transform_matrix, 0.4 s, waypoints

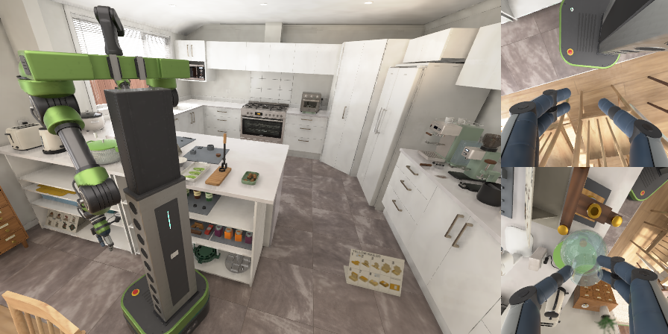R 767 -298 1357, 15 20 -97, -76 65 2, 33, tips 0 -25 144, 12 26 146, -12 26 146. L 32 219 841, 0 0 -100, -100 0 0, 40, tips 0 29 145, 12 -28 146, -12 -28 146. Base. Camera -965 438 1675, 52 -74 -44, -81 -59 4
right matrix: -0.638 -0.755 0.148 0.767 -0.730 0.655 0.196 -0.298 -0.246 0.017 -0.969 1.357; gripper: 0.033; thumb: 0.000 -0.025 0.144; index: 0.012 0.026 0.146; middle: -0.012 0.026 0.146
left matrix: 0.002 -1.000 0.003 0.032 -1.000 -0.002 0.004 0.219 -0.004 -0.003 -1.000 0.841; gripper: 0.040; thumb: 0.000 0.029 0.145; index: 0.012 -0.028 0.146; middle: -0.012 -0.028 0.146
base: 0.000 0.000 0.000

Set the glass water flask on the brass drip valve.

right matrix: -0.640 -0.756 0.142 0.771 -0.730 0.655 0.196 -0.296 -0.241 0.022 -0.970 1.355; gripper: 0.018; thumb: 0.000 0.003 0.133; index: 0.012 0.000 0.137; middle: -0.012 0.001 0.137
left matrix: -0.005 -1.000 0.002 0.035 -1.000 0.005 0.006 0.219 -0.006 -0.002 -1.000 0.841; gripper: 0.039
base: -0.057 0.013 -0.046
